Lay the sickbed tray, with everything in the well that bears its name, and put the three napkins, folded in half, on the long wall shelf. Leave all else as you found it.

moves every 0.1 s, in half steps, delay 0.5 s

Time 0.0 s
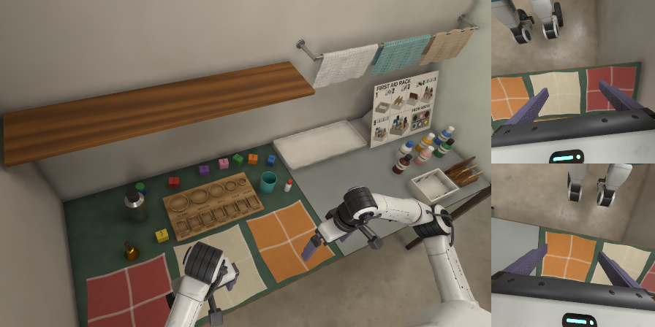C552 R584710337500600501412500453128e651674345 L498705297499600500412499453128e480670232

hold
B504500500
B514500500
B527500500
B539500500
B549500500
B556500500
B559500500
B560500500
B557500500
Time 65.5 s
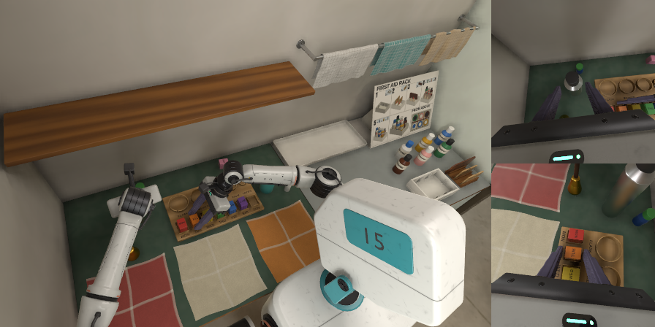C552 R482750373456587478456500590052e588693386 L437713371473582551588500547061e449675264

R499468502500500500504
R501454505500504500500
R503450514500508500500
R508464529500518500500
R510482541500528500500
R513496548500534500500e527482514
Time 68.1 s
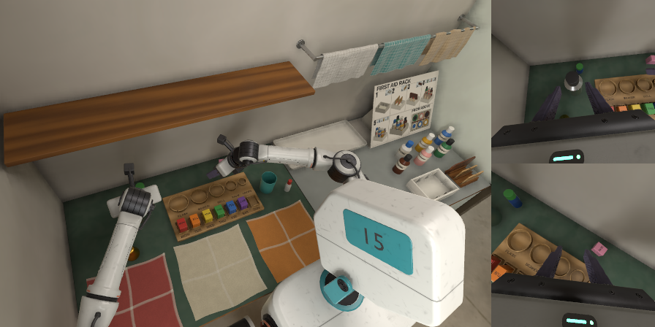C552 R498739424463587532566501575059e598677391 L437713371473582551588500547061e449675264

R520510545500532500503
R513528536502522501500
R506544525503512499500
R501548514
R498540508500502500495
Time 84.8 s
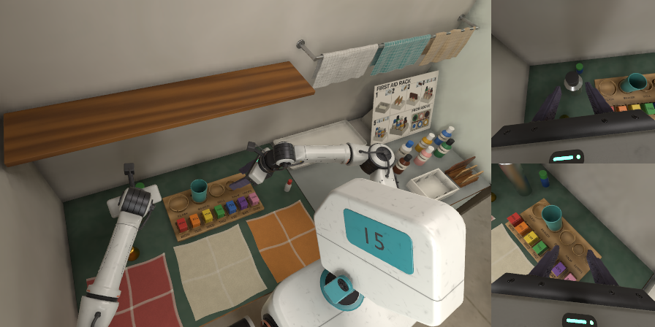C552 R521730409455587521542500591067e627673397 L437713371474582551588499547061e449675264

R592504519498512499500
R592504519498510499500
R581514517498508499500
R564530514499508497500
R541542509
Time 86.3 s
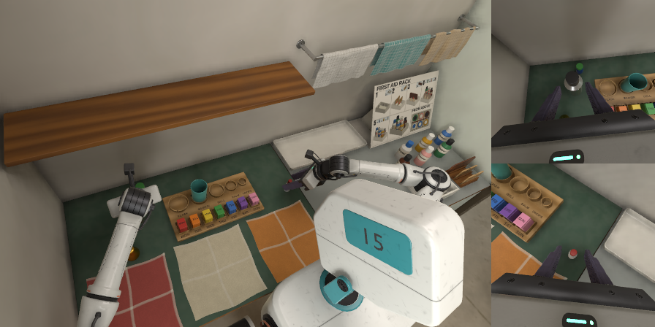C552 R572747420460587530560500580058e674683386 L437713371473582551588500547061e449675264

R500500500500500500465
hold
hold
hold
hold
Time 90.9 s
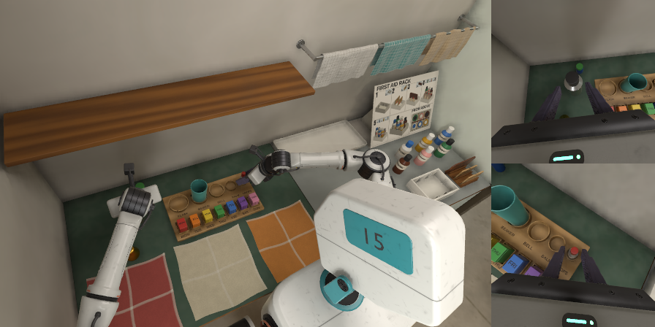C552 R525749423461587529560500580044e627681399 L437713371473582551588500547061e449675264

R501470498
R505454496
R509446494500498500500
R521444485498490499500
R536450472498482496505
R551466463497476493500
R558482455495470492500
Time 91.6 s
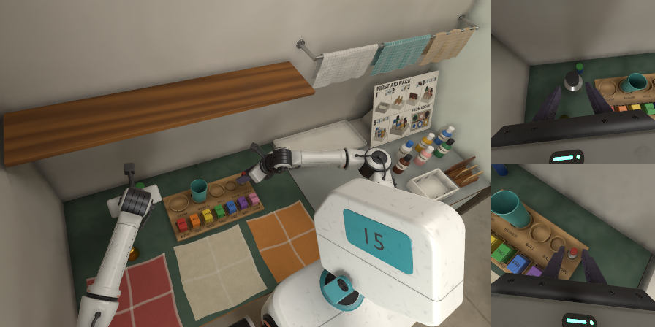C552 R526745422461587529560500580044e627680398 L437713371473582551588500547061e449675264

R563490454494468491500
R564492452495468490500e556494489
R564492452496468491500
R566492453497466489500
R566492453496466488500
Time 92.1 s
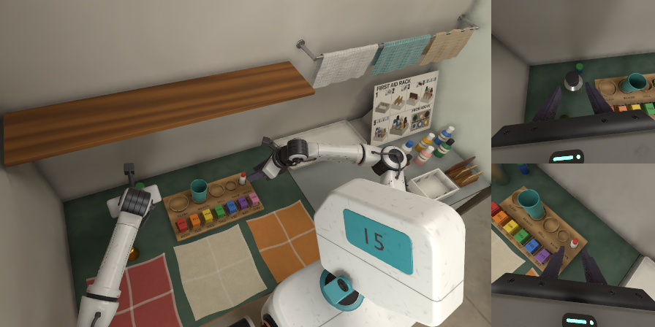C552 R535732416459589522547499588044e636675397 L437713371474582551588499547061e449675264

R566492453497468489500
R568492455499468490503
R568492455497468489500 L499500502
R567492456497468489500 L496506507
R567492456500466488500 L492516516
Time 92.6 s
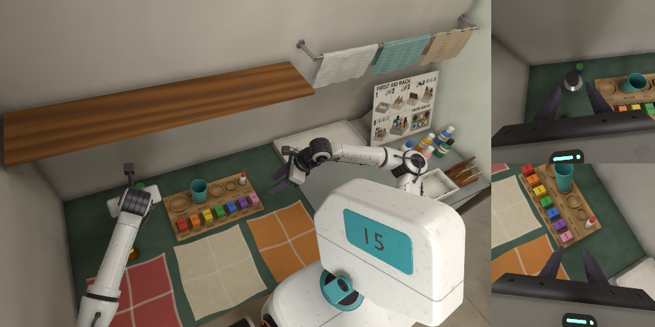C552 R553729403463593507517499599049e652675395 L437713371474582551588499547061e449675264

R567492456502466489497 L487524525
R564490457502468489500e536496480 L485528528
R559490461501470491500 L486528527
R554492465501474491500 L488526523
R541496476500482493500 L492522516
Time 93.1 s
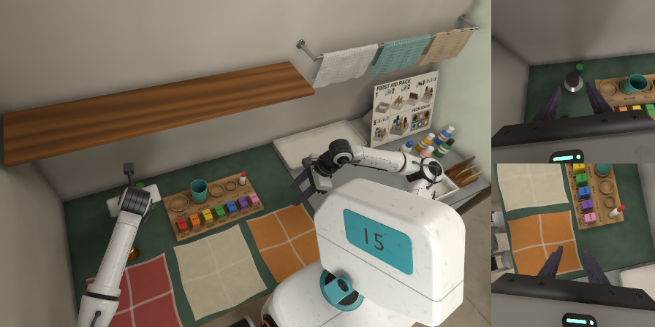C552 R572727390471596496486500599052e665676390 L436714372474582551588499547061e449675264

R525498482500488496500 L495516511
R512498491499494497500 L497510505
hold
R500500500498500499504
hold
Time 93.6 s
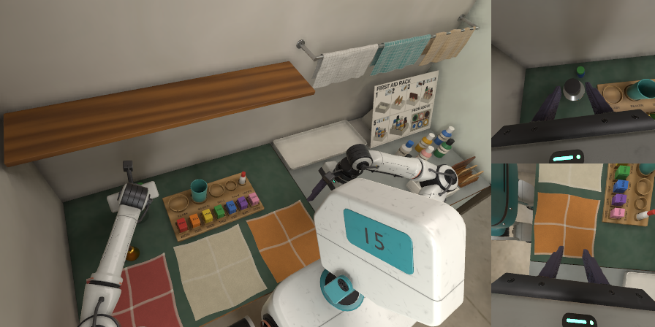C552 R588724379480598492459499591049e674677385 L433721379474582550588500547061e449676270

hold
L500500500500500500466
hold
R499500502502500501497
hold
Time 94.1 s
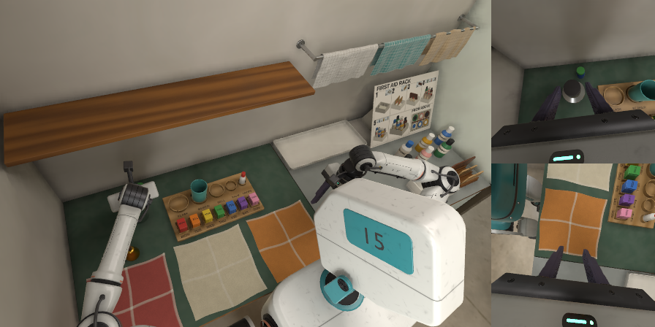C552 R590724378482598491456500590049e676677384 L432723380473582551588500547061e449677271

R500500500500500500500 L500500500
hold
hold
hold
L501488498
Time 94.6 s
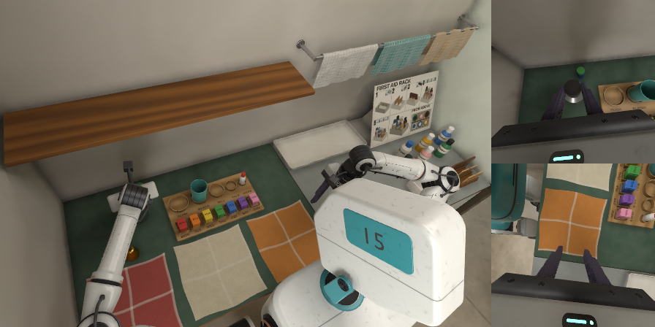C552 R590724378482598491456500590053e676677384 L432723380473582551588500547039e449677271

L503474499
L505458499
L511456497
L523464505
L538474514
L549486520
L554492523
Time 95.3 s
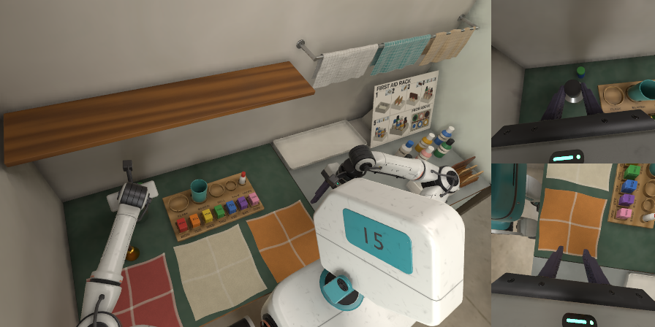C552 R590724378482598491456500590050e676677384 L432721380474582550588500547039e449676271

L556496523e509484527
L556498523e511482528
L556496523
L556496523
L556496523
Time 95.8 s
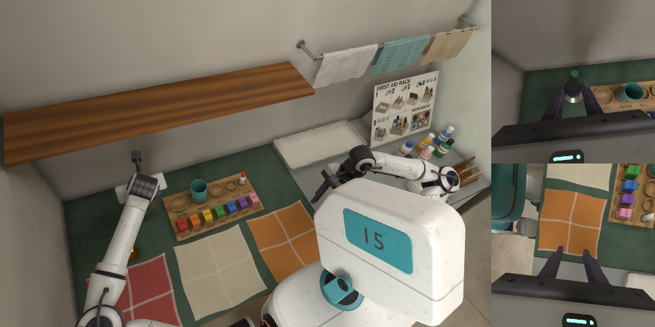C552 R590724378482598491456500590050e676677384 L440713382474582550588500547039e450673275

L554496523
L542500519
L528502512
L513500506
hold
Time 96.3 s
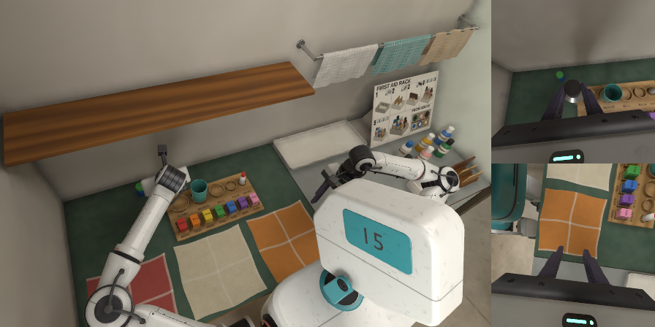C552 R590724378482598491456500590050e676677384 L456713389473582550588500547039e453669284

hold
hold
hold
hold
hold
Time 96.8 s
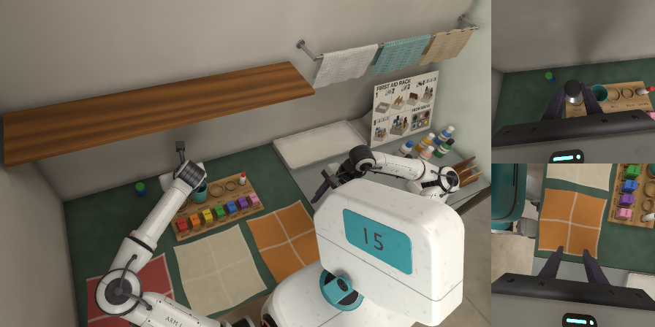C552 R590724378482598491456500590050e676677384 L465714394474582550588500547039e456668290

hold
L501502498
L502510497
L502516497
L503514499
L502512501
L502512501
L501506498
L501500498
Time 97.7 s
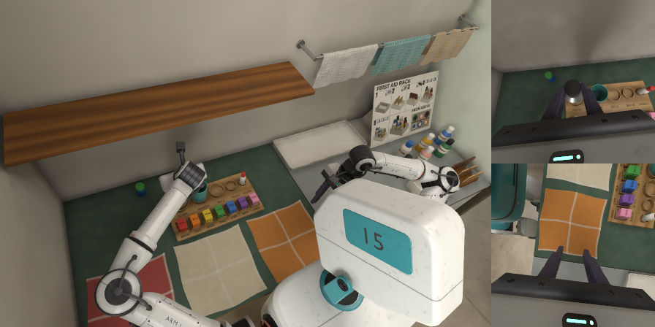C552 R590724378482598491456500590050e676677384 L465715393474582550588500547039e455668290

hold
hold
L500500500500500500523
hold
hold
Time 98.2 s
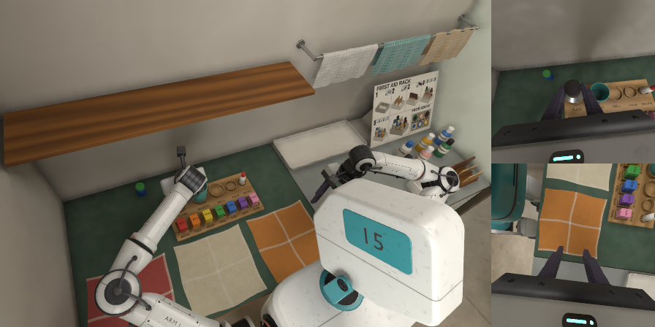C552 R590724378482598491456500590050e676677384 L466719393474582551588499547039e455670290

hold
hold
hold
hold
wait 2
L505494489
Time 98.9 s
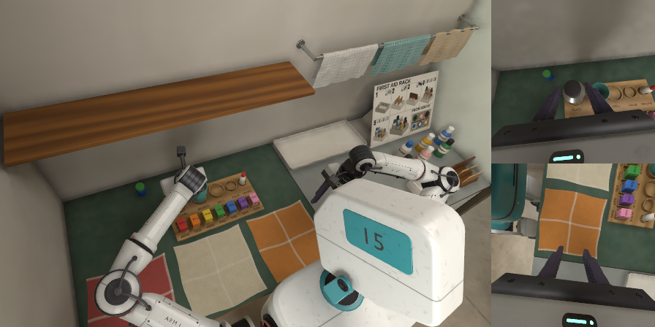C552 R590724378482598491456500590050e676677384 L466719393474582551588499547062e455670290

L512486477
L520478463e495484474
L516478454500502500503
L485488451498510499500
L451502454497520498497
L427514462495524497500
L417524475494526499493
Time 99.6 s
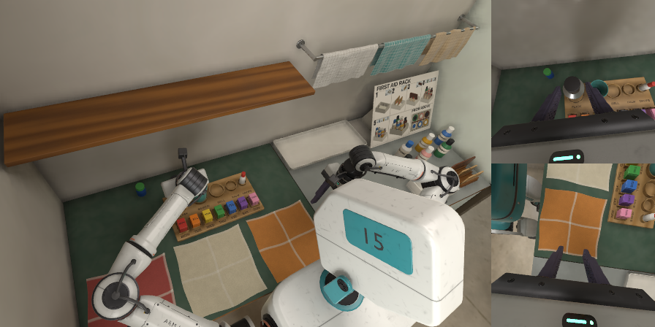C552 R590724378482598491456500590050e676677384 L468717390474582551588499547062e454669289

R500500500 L418534497494526499500
L421540518494524499500
L433546541496520500500
L445550556497516501500e505512550
L450552563499512502500e509510566
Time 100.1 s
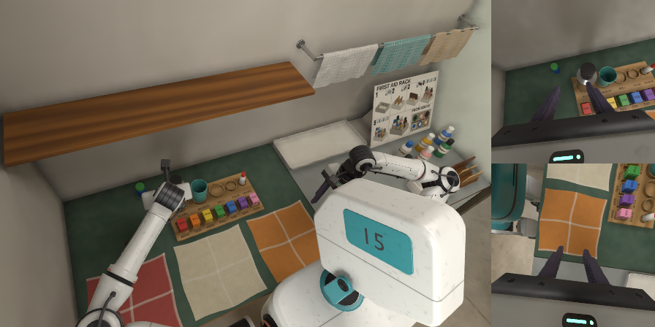C552 R590724378482598491456500590050e676677384 L457717378482584552594499533065e450673273

L454550568499512502500
L461552563499510502503
L467552557499508502500
L477550545499506502500
L487546532
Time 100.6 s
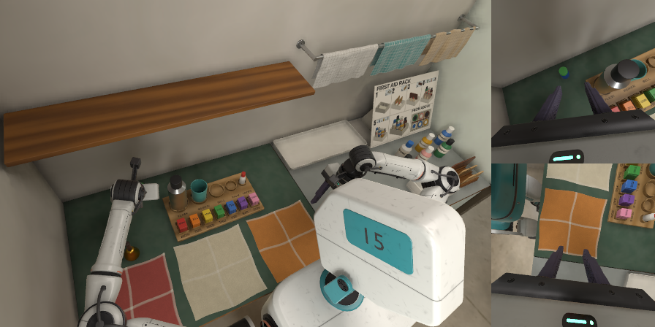C552 R590724378482598491456500590050e676677384 L438729387494586550599499514058e449679276

L495540520502500501496
L499536513
L500532512
L499526509
L500514504
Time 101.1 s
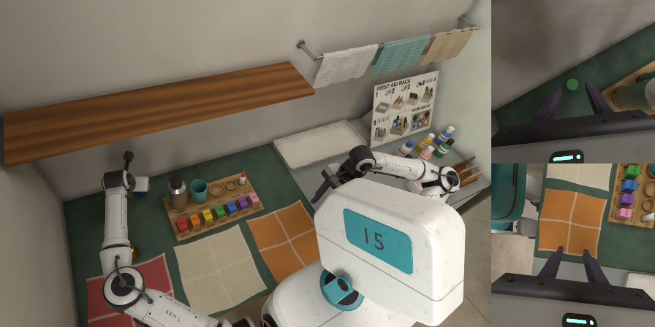C552 R590724378482598491456500590050e676677384 L429743401498587549600499505061e454685296

hold
L500500500
L500500500500500500470
hold
hold
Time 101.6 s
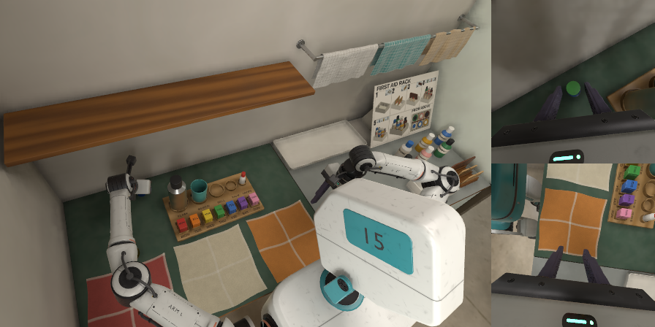C552 R590724378482598491456500590050e676677384 L428752405498587550600499505057e456690300

hold
hold
hold
L500500500500500500492
hold
hold
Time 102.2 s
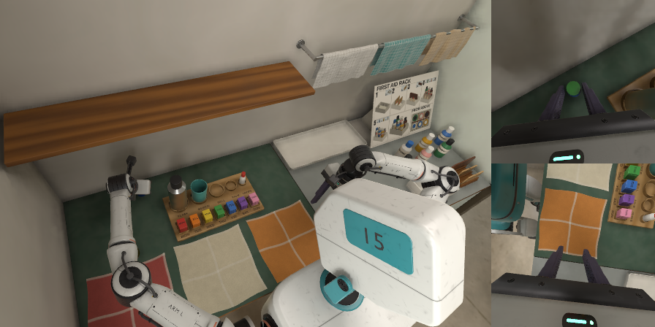C552 R590724378482598491456500590050e676677384 L428752405498587550600499505035e456690300

L501486498
L501470494
L503454488
L508446479
L521450459
L536464437
L545476422500502500500
L551484416
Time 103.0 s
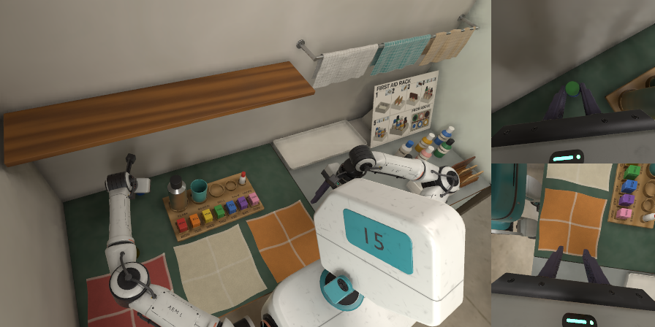C552 R590724378482598491456500590050e676677384 L429748404498587550600499506034e456689299

L554488416e487488414
L556488419
L569488429497504498500
L580488446498506499500
L591492474498510499500
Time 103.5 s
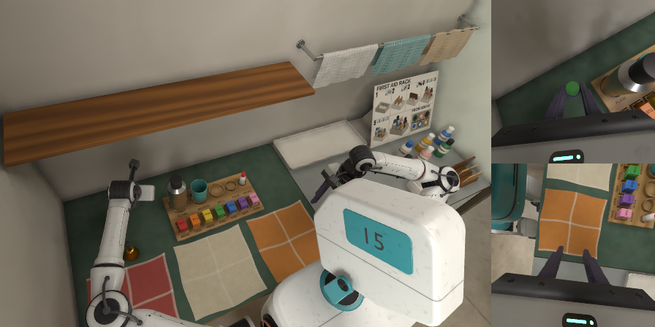C552 R590724378482598491456500590050e676677384 L437737388497586550600500505034e450683282

L595496502498514499500
L595500528499516497500
L592500542499514497500
L590500545500514500500e509480569
L588500547500516500500e512482568
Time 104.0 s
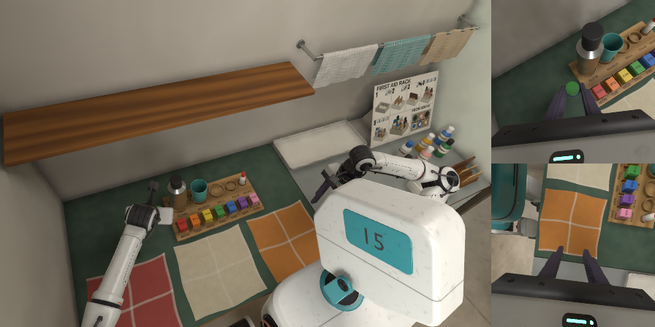C552 R590724378482598491456500590050e676677384 L456734370498586550600501502034e448682262

L588500547501516498500e517486571
L590500545501516498500e522486572
L587498549502514501500
L585498552502514501500
L576504560501512498500
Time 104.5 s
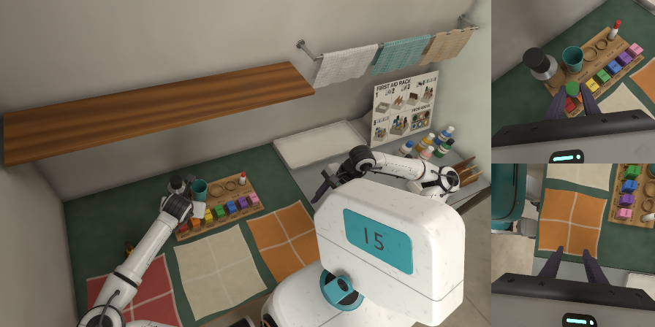C552 R590724378482598491456500590050e676677384 L482734379506587549599500488034e449679275

L562508568501510498500
L543512575
L527514579503502499500
L515522572
L507528561
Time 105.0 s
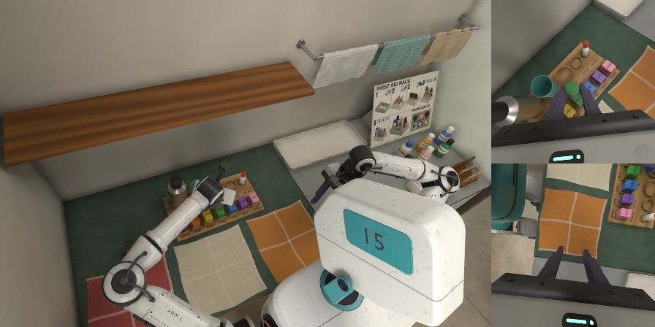C552 R590724378482598491456500590050e676677384 L506734393513587548597500474034e456675296

L502530539502500501500
L498528518
L497516505
hold
hold
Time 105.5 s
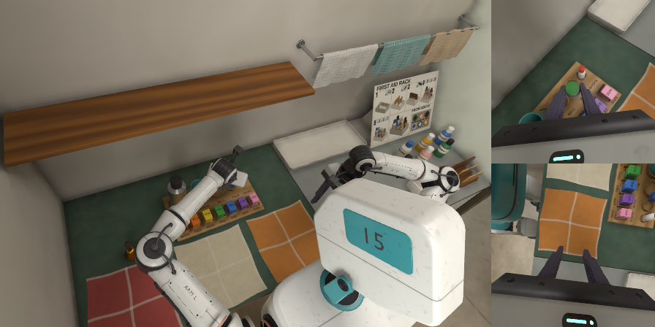C552 R590724378482598491456500590050e676677384 L515739414515587547596499471034e467678315

L498508499
L498514499
L498518499
L498516499
L498516499
L500514500
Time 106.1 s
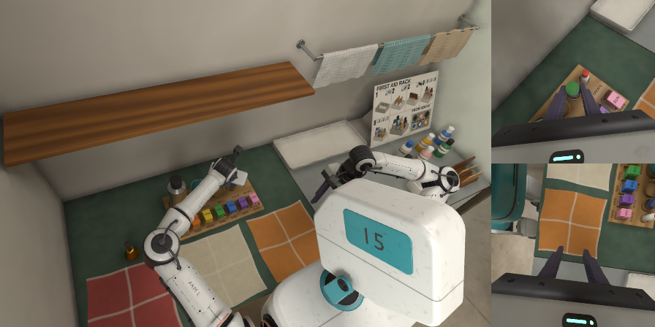C552 R590724378482598491456500590050e676677384 L516743418515587548596500471034e470682319

L500508500
hold
L500500500
hold
L500500500500500500514
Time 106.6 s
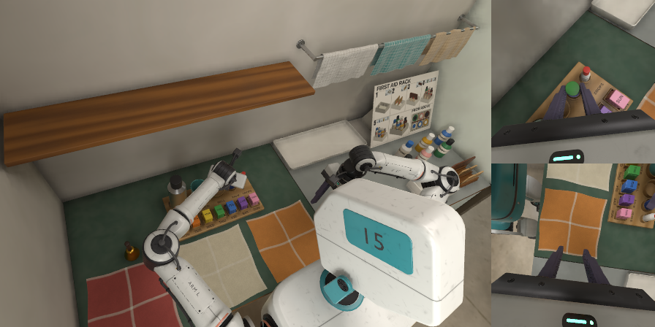C552 R590724378482598491456500590050e676677384 L515748417515587547596500471034e470684319

hold
hold
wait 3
L498488499
L498472496e497480493
L496454491e495472490
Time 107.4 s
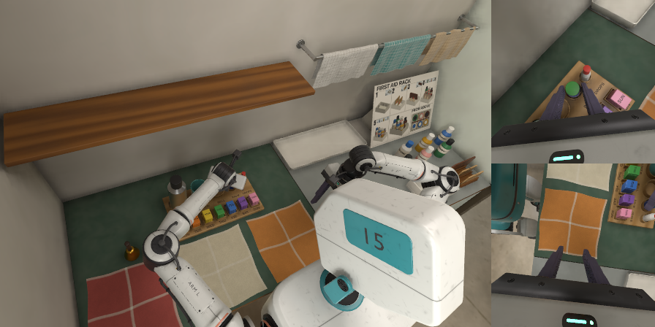C552 R590724378482598491456500590050e676677384 L515749417515587548596500471048e470684319

L495444485e492470486
L488444469497504501500
L481448451496510500503
L470456435495512501500
L460466424493514503500
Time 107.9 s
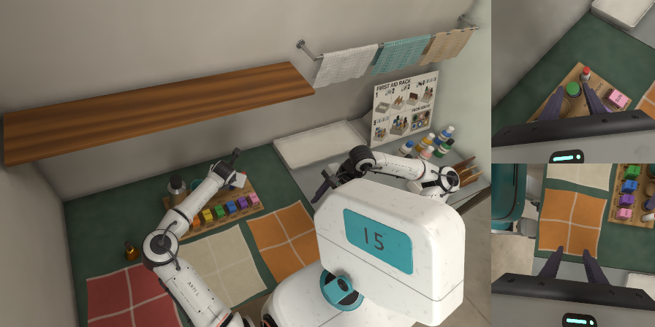C552 R590724378482598491456500590050e676677384 L515743416515587548596500471048e469681318

L452474421493518503500
L446478423493520503495
L440484426493520503500
L435490430493520500500
L427494435493522500504
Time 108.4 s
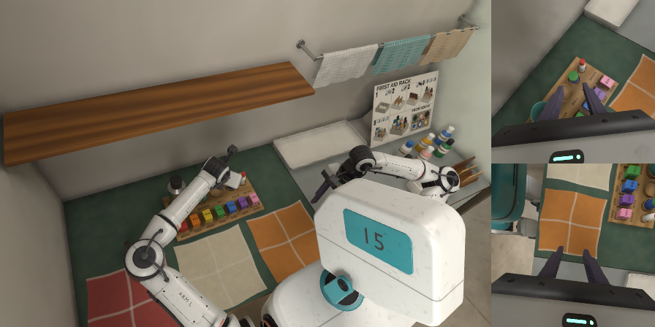C552 R590724378482598491456500590050e676677384 L509731404517588544593500464048e463675309

L422496440493522503490e482504445
L419500444495520504500
L421500445495520504503
L418500446495522504500
L418500446496522502500
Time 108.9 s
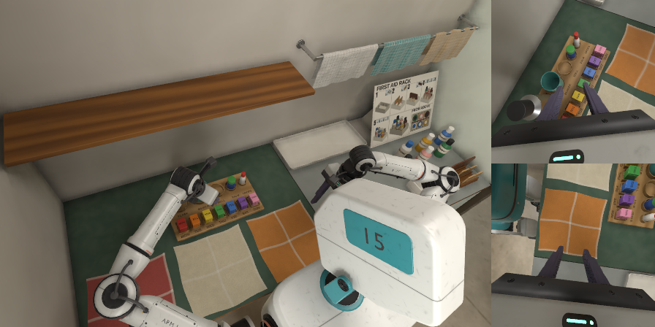C552 R590724378482598491456500590050e676677384 L493725383523590536585499447045e453676290

L418500446496522502500
L418500446495522504505
L416500446497520505500
L416500446497520505496
L418502446497522505500e499494490
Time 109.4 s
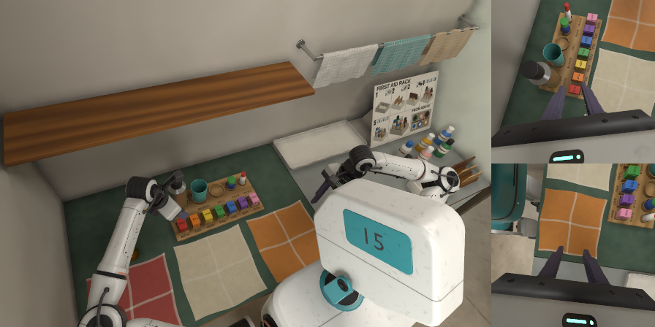C552 R590724378482598491456500590050e676677384 L471725367527592528572500431041e449679276

L424506449497522505500
L438522460498516503500
L457540474498510503500
L478546486
L490546494
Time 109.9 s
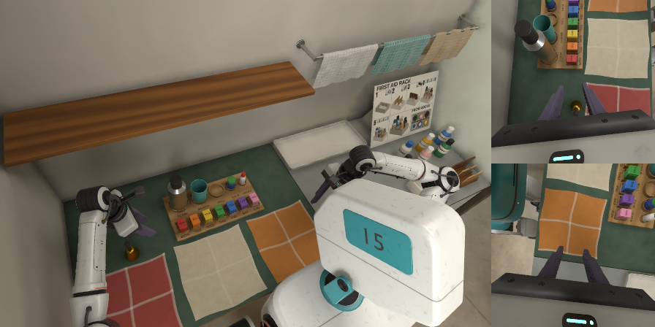C552 R590724378482598491456500590050e676677384 L448725352529594519556500417046e448682269

L497544498
L497542501
L498536499
L498528499
L498516499
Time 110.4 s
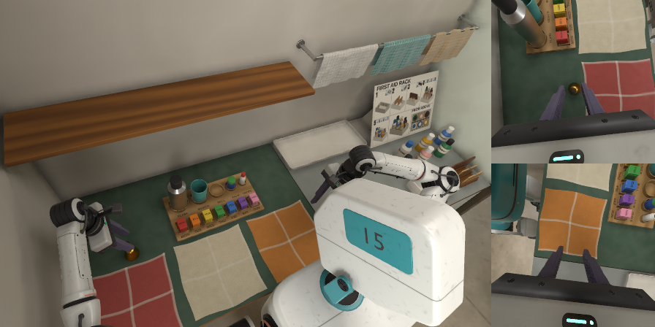C552 R590724378482598491456500590050e676677384 L435733343529595515547500412042e448683266

L500504500
hold
L500500500500500500465
hold
hold
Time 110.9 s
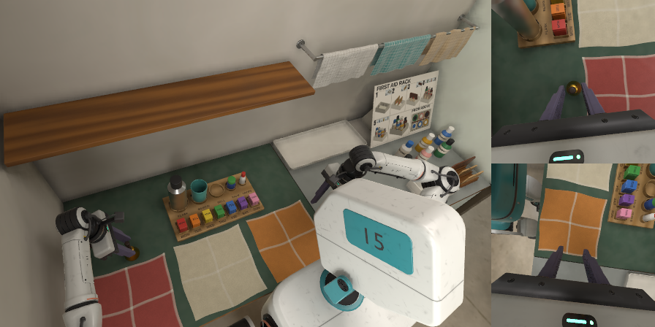C552 R590724378482598491456500590050e676677384 L435743343529595515547500412042e447687265

hold
hold
hold
hold
hold
L501486503
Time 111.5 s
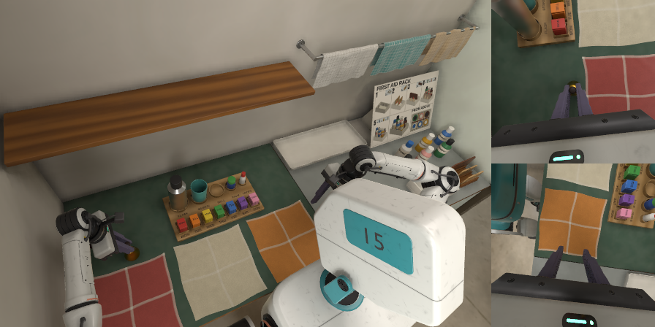C552 R590724378482598491456500590050e676677384 L435743343529595515547500412015e447687265

L502470504
L503454502
L506446501
L515442509500496500500
L530444520500490500500
L553462532500482500500e502480504
L570482543500474500500
L577492547500472500500
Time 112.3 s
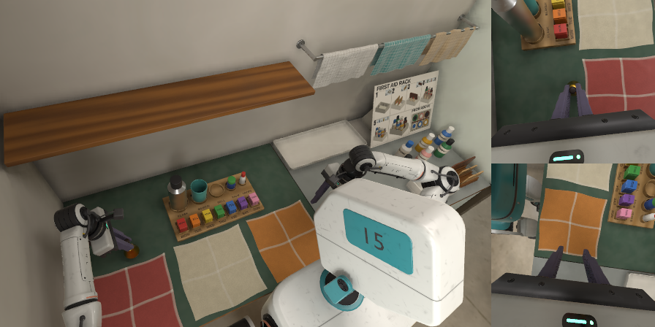C552 R590724378482598491456500590050e676677384 L435737343529595515547500412015e448685266

L579498551501470498500
L579500551501470498500
L579498551501470498500
L580498549501470498500
L580498549501470498500e508484537
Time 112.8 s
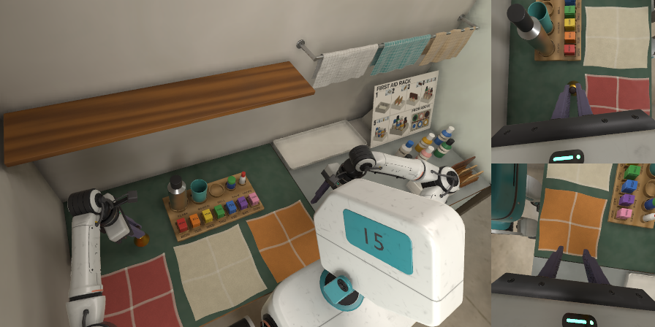C552 R590724378482598491456500590050e676677384 L446726350526595518559500419015e448681267

L579498551501470498500e511480547
L578500550500470500500e515478552
L579500548500470500500e519478556
L578498550501470498500e525476562
L572498555501468498500
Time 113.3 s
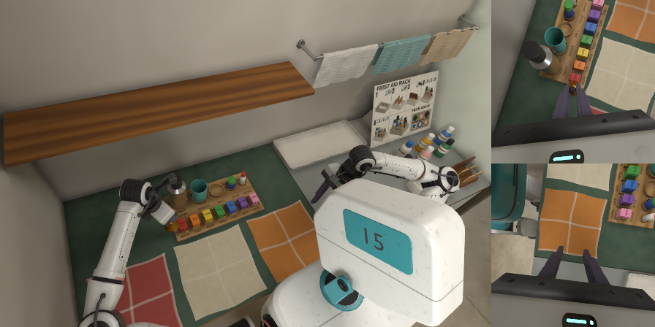C552 R590724378482598491456500590050e676677384 L468726365519595525579500439015e449679274

L564500560501468498500
L548502567502470501500
L534504575502470501500
L520508578501470498500
L509512578501472498500
